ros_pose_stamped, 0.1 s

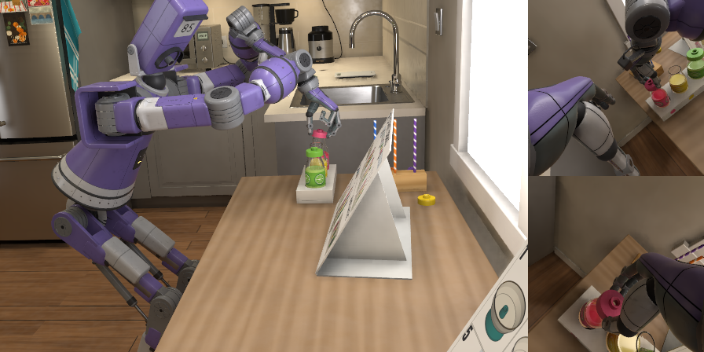R 597 104 155, -19 -7 -98, 92 33 -21, 37, tips 15 20 124, 23 73 125, 6 71 125, -10 43 56. L 434 210 296, 0 0 -100, -100 0 0, 96, tips 15 12 123, 21 -106 124, 4 -106 125, -13 -107 122. Base. Camera 953 -1632 548, -29 92 -28, 96 28 -6
right_pose: {position: {x: 0.5973, y: 0.1043, z: 0.1545}, orientation: {x: -0.570, y: -0.815, z: 0.085, w: 0.060}}
right_gripper: {position: 0.0371}
right_thumb: {thumb_x: 0.0150, thumb_y: 0.0203, thumb_z: 0.1242}
right_index: {index_x: 0.0234, index_y: 0.0733, index_z: 0.1254}
right_middle: {middle_x: 0.0058, middle_y: 0.0714, middle_z: 0.1249}
right_ring: {ring_x: -0.0100, ring_y: 0.0434, ring_z: 0.0556}
left_pose: {position: {x: 0.4338, y: 0.2097, z: 0.2958}, orientation: {x: -0.707, y: 0.707, z: 0.000, w: 0.001}}
left_gripper: {position: 0.0960}
left_thumb: {thumb_x: 0.0150, thumb_y: 0.0120, thumb_z: 0.1231}
left_index: {index_x: 0.0211, index_y: -0.1057, index_z: 0.1242}
left_middle: {middle_x: 0.0040, middle_y: -0.1062, middle_z: 0.1253}
left_ring: {ring_x: -0.0125, ring_y: -0.1069, ring_z: 0.1215}
base: {forward: 0.0000, left: 0.0000, turn_left: 0.000}

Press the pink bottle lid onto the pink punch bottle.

right_pose: {position: {x: 0.5951, y: 0.1025, z: 0.1535}, orientation: {x: -0.571, y: -0.815, z: 0.084, w: 0.060}}
right_gripper: {position: 0.0220}
right_thumb: {thumb_x: 0.0193, thumb_y: 0.0573, thumb_z: 0.1111}
right_index: {index_x: 0.0212, index_y: 0.0522, index_z: 0.1194}
right_middle: {middle_x: 0.0055, middle_y: 0.0543, middle_z: 0.1188}
right_ring: {ring_x: -0.0099, ring_y: 0.0434, ring_z: 0.0556}
left_pose: {position: {x: 0.4337, y: 0.2097, z: 0.2958}, orientation: {x: -0.707, y: 0.707, z: 0.000, w: 0.001}}
